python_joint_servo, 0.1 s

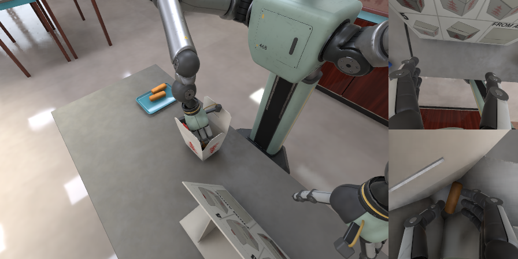R joints 110 14 -116 94 -56 29 108, 496 12 909, -17 21 -96, 42 90 12, 31, tips 0 -25 145, 23 23 146, 0 23 146, -23 23 147. L joints -24 142 12 94 -61 44 -146, 517 449 1069, 0 0 -100, 0 -100 0, 126, tips 0 76 145, 23 -74 147, 0 -74 147, -23 -74 147. Torso joints 678. Base. Camera 789 358 1531, -36 -50 -79, -78 62 -4
right.servo_j([1.922, 0.246, -2.019, 1.649, -0.986, 0.512, 1.886])
right.gripper.move(0.031)
right.move_thumb(0.000, -0.025, 0.145)
right.move_index(0.023, 0.023, 0.146)
right.move_middle(0.000, 0.023, 0.146)
right.move_ring(-0.023, 0.023, 0.147)
left.servo_j([-0.424, 2.487, 0.205, 1.648, -1.065, 0.773, -2.549])
left.gripper.move(0.126)
left.move_thumb(0.000, 0.076, 0.145)
left.move_index(0.023, -0.074, 0.147)
left.move_middle(0.000, -0.074, 0.147)
left.move_ring(-0.023, -0.074, 0.147)
torso.move(0.678)
base.move(0.000, 0.000, 0.000)

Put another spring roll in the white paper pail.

right.gripper.move(0.032)
right.move_index(0.023, 0.024, 0.146)
right.move_ring(-0.023, 0.024, 0.147)
